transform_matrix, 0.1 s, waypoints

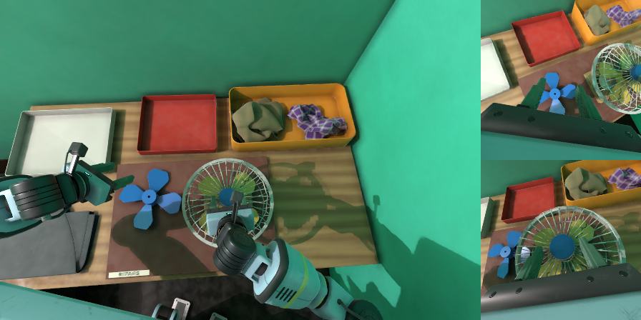R 527 -12 1006, 62 32 -72, 46 -89 0, 67. L 481 272 1067, 58 -13 -81, -21 -98 0, 56. Base. Camera 375 -83 1729, 35 10 -93, 34 -94 3
right matrix: 0.637 0.459 0.619 0.527 0.330 -0.888 0.319 -0.012 0.696 0.001 -0.718 1.006; gripper: 0.067
left matrix: 0.788 -0.213 0.578 0.481 -0.172 -0.977 -0.125 0.272 0.591 -0.001 -0.806 1.067; gripper: 0.056
base: 0.000 0.000 0.000

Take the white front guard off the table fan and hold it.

right matrix: 0.636 0.459 0.620 0.538 0.330 -0.888 0.320 -0.007 0.698 0.002 -0.716 0.988; gripper: 0.039
left matrix: 0.748 -0.416 0.516 0.486 -0.341 -0.909 -0.238 0.259 0.569 0.002 -0.823 1.067
